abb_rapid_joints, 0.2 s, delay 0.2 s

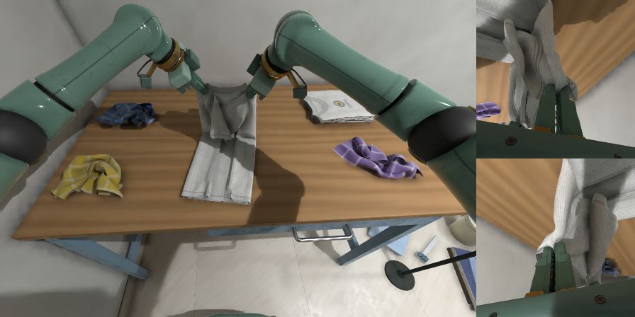R joints 89 19 -66 78 88 -87 13, 673 -38 984, 47 33 -82, -84 45 -31, 3. L joints 89 24 -62 70 101 -86 -16, 692 99 986, 38 -43 -82, 92 23 31, 4. Torso joints 255. Base. Head 0 50. Camera 179 0 1285, 64 0 -77, 0 -100 0
T_ROB_R: MoveAbsJ [89.2,19.0,-66.3,78.5,87.9,-87.0,13.1], vmax, fine, tool0;
T_ROB_R: g_MoveTo 2.6;
T_ROB_L: MoveAbsJ [88.8,24.4,-62.0,70.3,100.8,-85.7,-15.9], vmax, fine, tool0;
T_ROB_L: g_MoveTo 4.0;
Set_torso [254.9];
Set_base [0.0,0.0,0.0];
Set_head [-0.1,50.1];

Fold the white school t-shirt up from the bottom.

T_ROB_R: MoveAbsJ [89.1,19.1,-66.3,78.5,87.8,-86.9,13.0], vmax, fine, tool0;
T_ROB_R: g_MoveTo 3.8;
T_ROB_L: MoveAbsJ [88.8,24.5,-62.0,70.4,100.7,-85.7,-15.8], vmax, fine, tool0;
T_ROB_L: g_MoveTo 0.0;
Set_base [-0.1,0.0,0.0];
